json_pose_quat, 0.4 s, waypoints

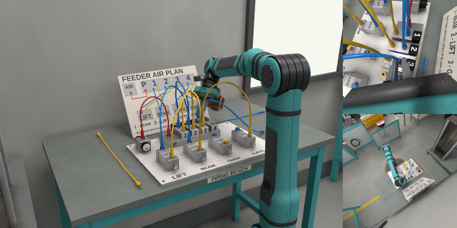R 556 87 113, -35 49 -80, 81 58 0, 12. Camera -724 596 623, 90 -27 -35, -29 -96 -3
{"arm": {"position": [0.556, 0.087, 0.113], "rotation": [0.282, -0.433, -0.844, -0.145], "gripper": 0.012}}

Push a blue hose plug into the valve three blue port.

{"arm": {"position": [0.554, 0.089, 0.092], "rotation": [0.270, -0.438, -0.846, -0.140], "gripper": 0.000}}
